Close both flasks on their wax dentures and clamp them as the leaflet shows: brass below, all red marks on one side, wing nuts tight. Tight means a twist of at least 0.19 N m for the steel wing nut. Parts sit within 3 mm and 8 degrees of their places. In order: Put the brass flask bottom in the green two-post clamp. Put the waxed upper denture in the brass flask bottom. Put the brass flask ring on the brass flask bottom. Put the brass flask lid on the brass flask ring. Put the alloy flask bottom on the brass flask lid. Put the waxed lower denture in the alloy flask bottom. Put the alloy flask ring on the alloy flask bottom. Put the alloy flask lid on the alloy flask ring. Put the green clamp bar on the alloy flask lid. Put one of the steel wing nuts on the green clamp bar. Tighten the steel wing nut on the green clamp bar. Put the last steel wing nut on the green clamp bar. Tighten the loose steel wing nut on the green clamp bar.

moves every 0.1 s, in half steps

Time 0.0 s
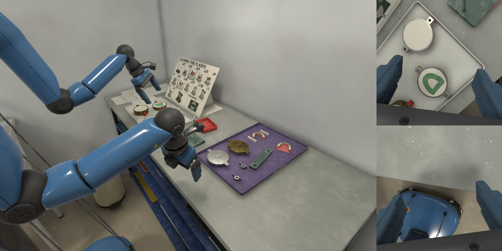C532 R488616370509595529579511439094e415573312 L450595478538592513462528412094e374570419

L500500500500500500460
R502490496498496496500 L498496508504502502460
R506474490496490488500 L493492522510508504460
R513456484493482480500 L489488536516514507500
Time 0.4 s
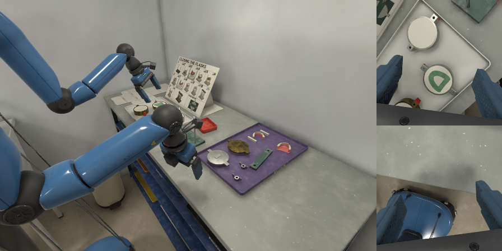C532 R489613368514595527582505443094e414573312 L449594482536592516457531415089e375570420

R517438479487474471500 L486484550522518511500
R521426475485470467500 L484480557524520513460
R525422471483466467500 L484480559526520513471
R527424465479460469500 L486484550522518513500
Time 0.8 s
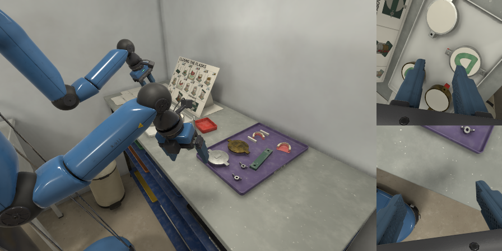C532 R494596362531593522592477467094e413573311 L445590494531591527442541429038e377569424

R528428461477452473500 L489486538516514511500
R525440465479456481500 L493492522510508506500
R519458473484466487500 L498496508
R511476484490478492500
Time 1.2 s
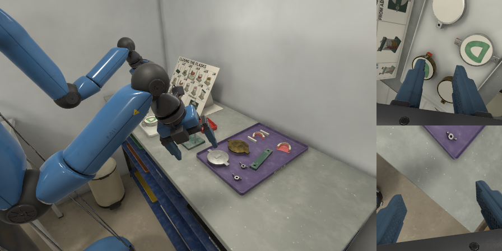C532 R499584356537591520593462499094e416572312 L444589498528591531437542435038e378568426

R504490494
hold
hold
hold
R500504500 L500504500
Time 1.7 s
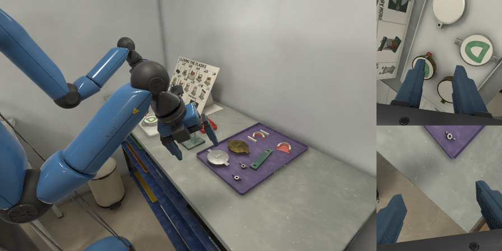C532 R499584355538591519592461501094e417572313 L444589498528591531437542435038e378568426

R500512500e500512500 L500512500e500512500
R498524500e502528500 L500524500e500528500
R498536500e502538500 L500536500e500538500
R500546500e498540500 L502544500e498542498
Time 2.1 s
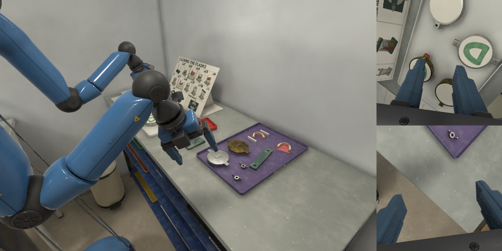C532 R499589355538591519592461501094e416578312 L444594498528591531437542435038e378573426

R500552500e496542498 L500550500e498542496
R500548500e498542498 L500548500e498542498
R500542500e500540500 L500542498e500542498
R500538500e502540500 L500540498e500540498
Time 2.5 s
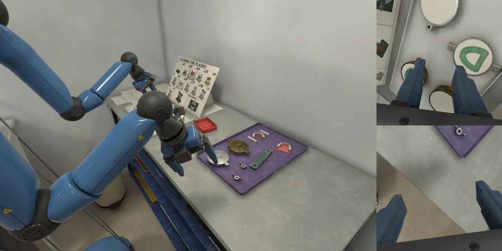C532 R499600355538591519592461501094e416587312 L444605498529591531437542435038e378583426

R500538500e500540500 L498540500e500540500
R498540500e500540500 L498540500e500540500
R498540500e500540500 L500538500e500540500
R500538498e502540500 L500536500e500540500
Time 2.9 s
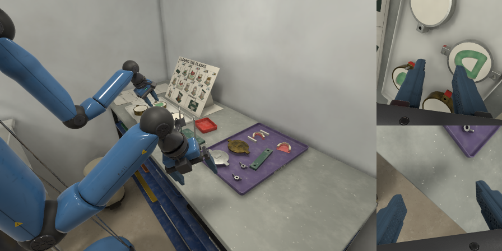C532 R499609355538591519592461501094e416596312 L444614498528591531437542435038e378592425

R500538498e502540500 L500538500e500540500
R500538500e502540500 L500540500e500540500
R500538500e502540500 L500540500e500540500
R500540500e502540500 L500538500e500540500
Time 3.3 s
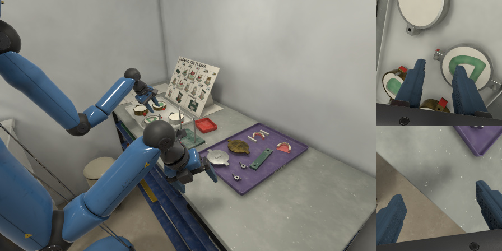C532 R499618355538591519592461501094e416605312 L444623498528591531437542435038e378601426

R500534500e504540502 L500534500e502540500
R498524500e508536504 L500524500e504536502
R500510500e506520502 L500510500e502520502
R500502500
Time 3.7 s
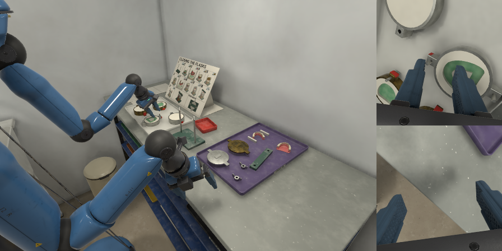C532 R499623355538591519592462501094e417612313 L444629498528591531437542435038e378608426

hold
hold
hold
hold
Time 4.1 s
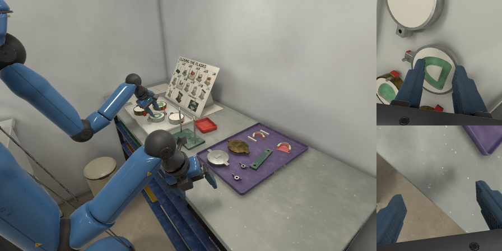C532 R499623355538591519592461501094e416612313 L444629498528591531437542435038e378607426

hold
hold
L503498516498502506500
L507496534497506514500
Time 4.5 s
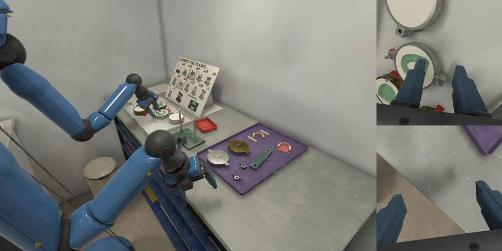C532 R499623355538591519592461501094e416612313 L445628500527591530436541435038e380607428

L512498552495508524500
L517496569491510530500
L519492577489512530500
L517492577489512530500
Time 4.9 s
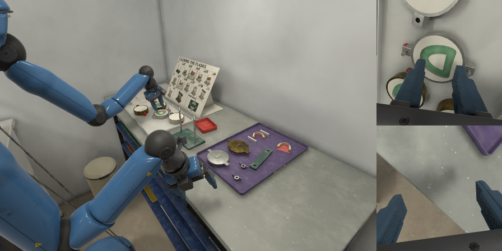C532 R499624355538591519592461501094e416612313 L448628514510597523424522439038e392596443

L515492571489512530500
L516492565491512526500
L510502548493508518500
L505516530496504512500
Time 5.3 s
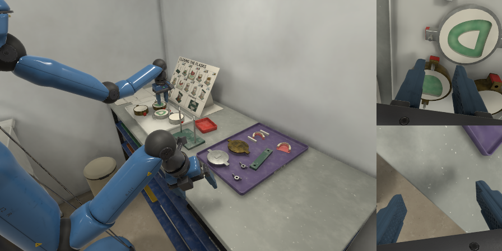C532 R499623355538591519592461501094e416612313 L451627528492599515417502444038e404577459

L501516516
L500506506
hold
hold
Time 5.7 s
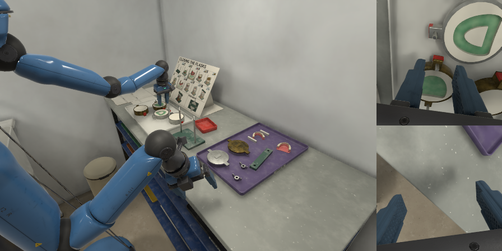C532 R499624355538591519592461501094e416612313 L451629530490599514417499445038e406574461

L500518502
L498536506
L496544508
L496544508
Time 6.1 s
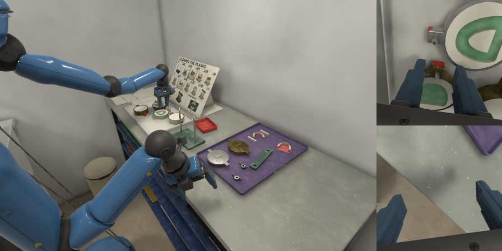C532 R499624355538591519592461501094e416612313 L451636531490599514417499445038e406573461

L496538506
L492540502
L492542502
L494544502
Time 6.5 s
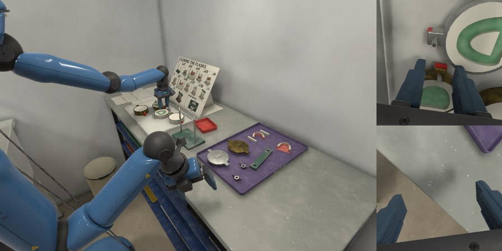C532 R499623354538590520592461501094e416612312 L451637532491598515417500445038e407570463

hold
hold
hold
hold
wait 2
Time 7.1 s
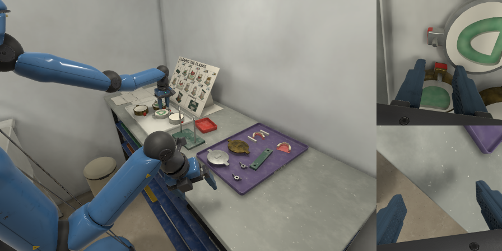C532 R499623354538590520592461501094e416612312 L451637532490599514417499445038e407569464

L494520502
L496496500
L512470500508498496500
L528448497516496493500
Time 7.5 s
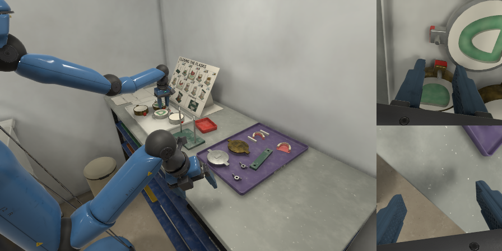C532 R499624356538591519592461501094e417612313 L452634533491598515417501444038e406573462

L546460488524492491500
L559484484528490491500
L552498488524492493500
L536502495516494495500
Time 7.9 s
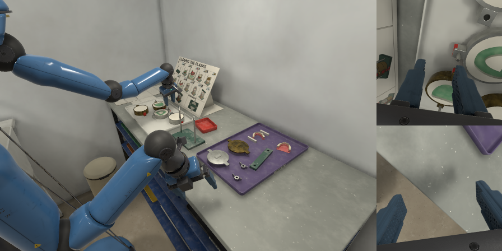C532 R499623355538591520592461501094e416612313 L463629530495594533421516441038e409577455

L518504499508496496500
hold
hold
hold
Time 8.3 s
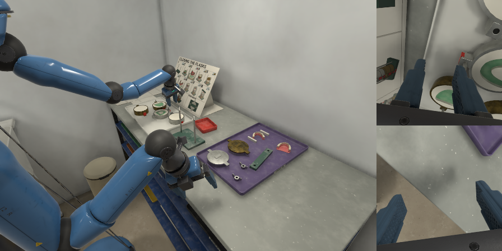C532 R499623356538591519592461501094e416612313 L465629530496593536423520440038e410578453

hold
hold
L500500502500500500470
hold
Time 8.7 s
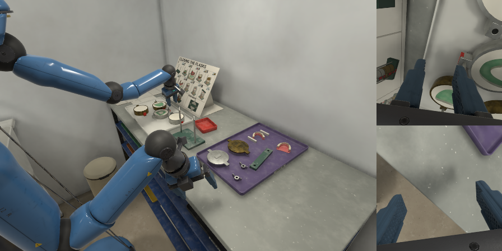C532 R499624355538591519592461501094e416612313 L465629530496593536423520440038e410578453

hold
hold
hold
hold
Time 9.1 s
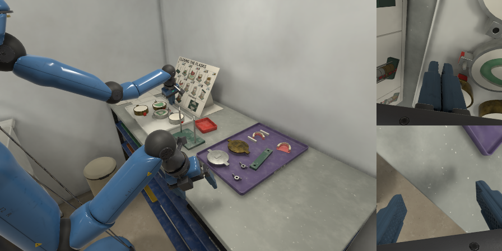C532 R499623355538591519592461501094e416612313 L465629530496593536423520440006e410578453

L500510498
L498528498
L496538498
L496540498
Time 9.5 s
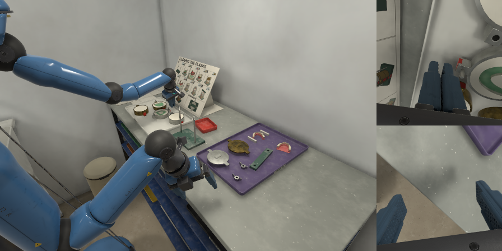C532 R499624355538591519592461501094e416612313 L465634529496593536423520440006e409578453

L492530496
L484514489
L481504483
L479502481
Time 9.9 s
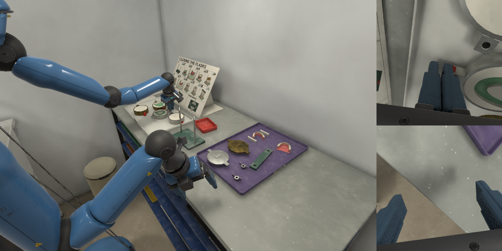C532 R499624355538591519592461501094e416612313 L462639527496593536423520440006e407583451

L479500483
L479500483
L484488489
L494470496
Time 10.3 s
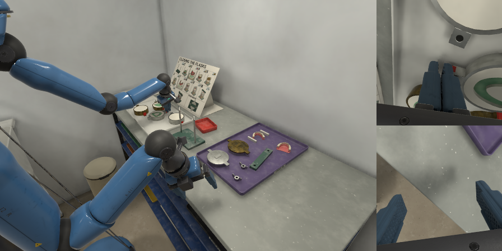C532 R499624355538591519592461501094e416612313 L458638524496593536423520440006e403588447

L498456506496502502500
L491456514488506504500
L483468521480508507500
L477486525474508511500
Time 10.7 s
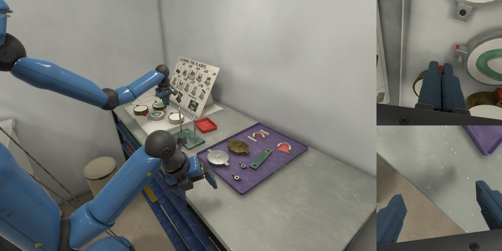C532 R499624355538591519592461501094e416612313 L456629527495596528420513442006e404583453

L477496521476508509500
L481498515482508505500
L488498510490504504500
hold
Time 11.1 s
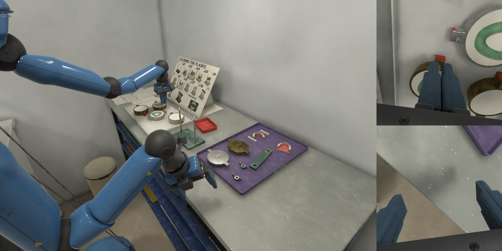C532 R499624355538591519592461501094e416612313 L452629530491599514417500445006e406574461

hold
L500498500500500500500
hold
hold
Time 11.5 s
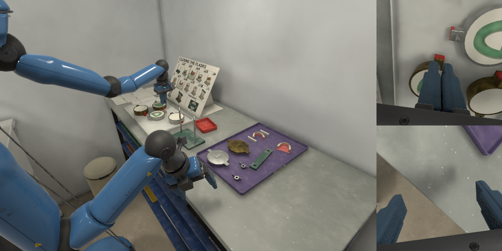C532 R499624355538591519592461501094e416612313 L452629530490599514417500445006e406574461

L500500500500500500532
hold
hold
hold
hold
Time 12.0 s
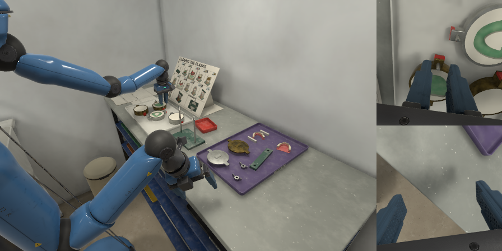C532 R499624355538591519592461501094e416612313 L452629530490599514417500445030e406573461

hold
hold
hold
L498508500
L496526504
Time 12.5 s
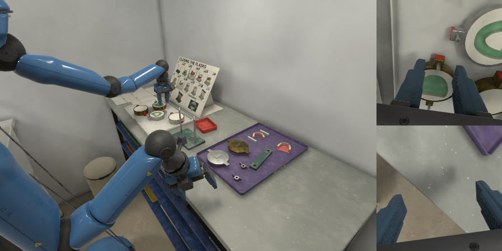C532 R499624355538591519592461501094e416612313 L452629530490599514417500445038e406574461

L496542508
L494548508
L494544506
L496534504
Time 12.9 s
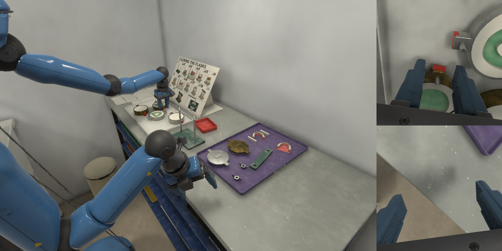C532 R499624355538591519592461501094e416612313 L450639532490599514417499445038e406572462

L498518502
L500506500
hold
hold
hold
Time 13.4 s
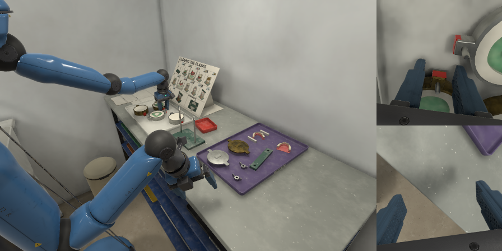C532 R499624355538591519592461501094e416612313 L450642532490599514417500445038e406571463

L500500500500500500462
hold
hold
hold
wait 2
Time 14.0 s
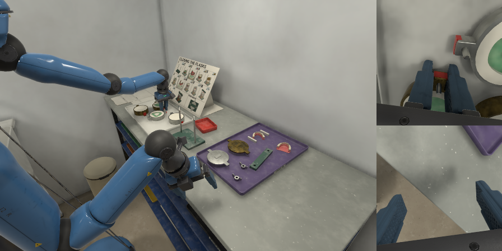C532 R499624355538591519592461501094e416612313 L450642532490599514417500445016e406571463

hold
hold
L498496500
L498482500
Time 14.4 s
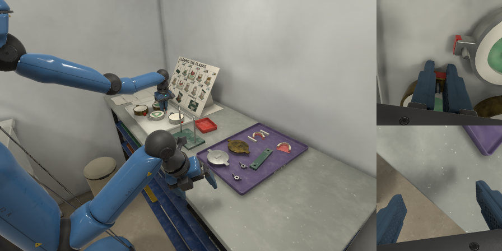C532 R499624355538591519592461501094e416612313 L450642532490599514416500445016e406572463

L500464502
L500454502
L500456498
L500472498
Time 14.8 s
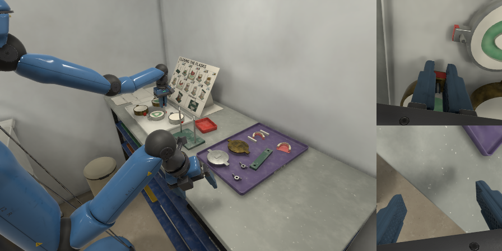C532 R499624355538591519592461501094e416612313 L450634532491599513417500445016e405573462

hold
L500496500
hold
R498500496 L500496498502502500500
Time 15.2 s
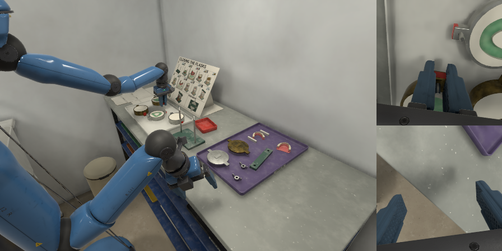C532 R499624355538591519592461501094e416612313 L450633532491599513417500445016e405572462

R495500476500506502500 L500492488504506496500
R490498452500516504500 L503488474508512492500
R483500425500524506500 L506486460511518486500
R478500405500528506500 L506484450511522482500
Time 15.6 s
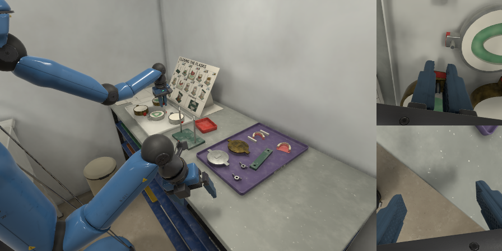C532 R497624346537592515593464491094e413613310 L452632527499598518412508453016e401583455

R476500395500532506500 L504482444513526482500
R476500393500534506500 L506480444517526483500
R478500393500536506500 L506480444517526483500
R478500391498536504500 L506480440517526483500
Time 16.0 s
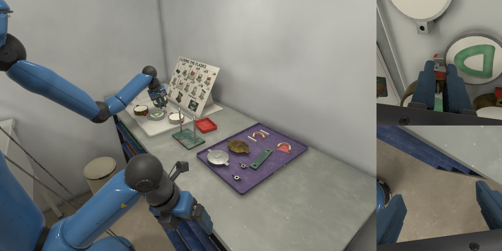C532 R492624322535593507589469467094e405613308 L453628515517595527407525473016e392597442

R476500391496534502500 L507486432514528489500
R476500391496534502500 L505492424512532496500
R478500393498536500500 L503498418508534504500
R478500393496536498500 L503502414506532510500
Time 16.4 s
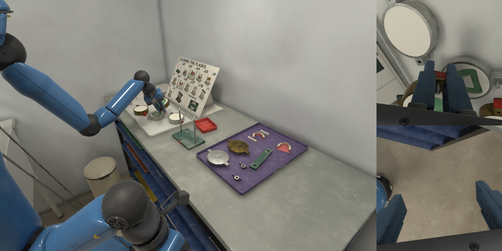C532 R487624298535594496577469445094e400612309 L454627498528591529405530499016e385605430

R478500391494534498500 L501506418503532514500
R478500391496534496500 L499508424501530514500
R478500393496534494500 L500506438500524510500
R478500399494534494500 L500502456500516506500
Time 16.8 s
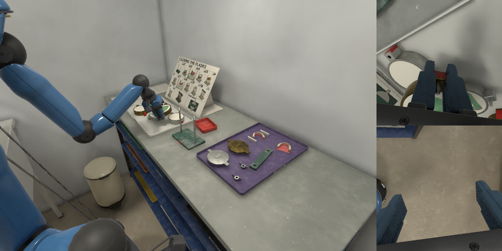C532 R482624275536592485560466428094e400612311 L454628481525594524404521520016e382607423

R483498419494526496500 L499500478502508504500
R488498444496518496500
R495498470496510498500
hold
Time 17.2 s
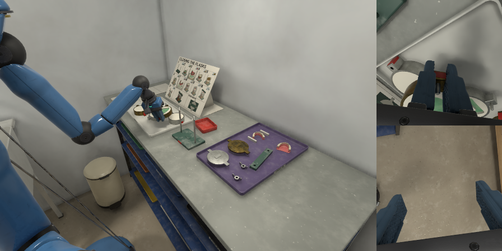C532 R480624262535591478547462421094e402613311 L454629479524594523405519524016e382608422

L500496500502500498500
hold
hold
L500496500
L502496498 B500500501
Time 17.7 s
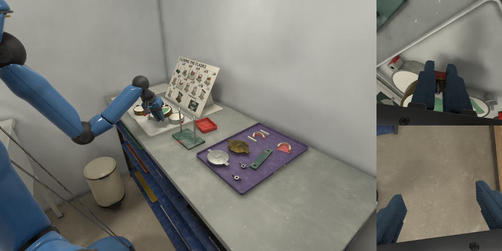C532 R480623262535591477547462421094e402613311 L454629479525594523405519524016e382608422

L504496498 B500499503
L504496498502502500500 B500499504
L506496496 B500499504
L506496494502502498500 B500498504
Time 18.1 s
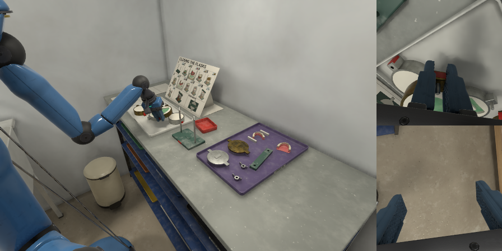C532 R481623263536591477548462421094e402613311 L454629479525594523405519524016e382607422

L506498494502502498500 B501498506
L508498494502504500500 B501498507
L512496494 B500498507
L512496494500502498500 B500497508
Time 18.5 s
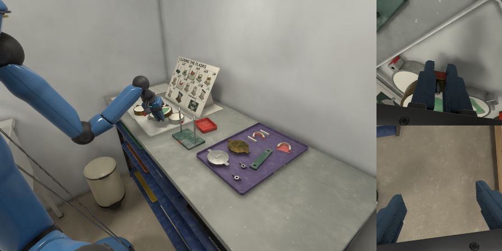C532 R483623264536591478550462422094e404613311 L455629479525594523405519524016e382607421

R498500498 L510496492500504498500 B501497510
L512496490502504500500 B501497510
L516496491502504500500 B501497511
L518496491502506498500 B501496512
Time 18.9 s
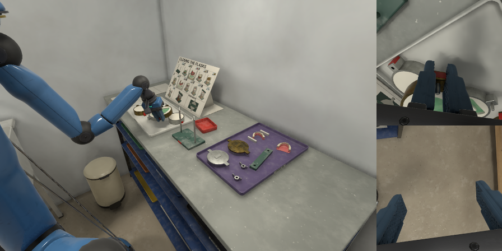C532 R487624267537591479552462424094e406613312 L454629479525594523405519524016e382607421

L518496491502506498500 B500496513
L518496489502504500500 B500496513
L519496487502506500500 B501496514
L521496487502506498500 B501495515
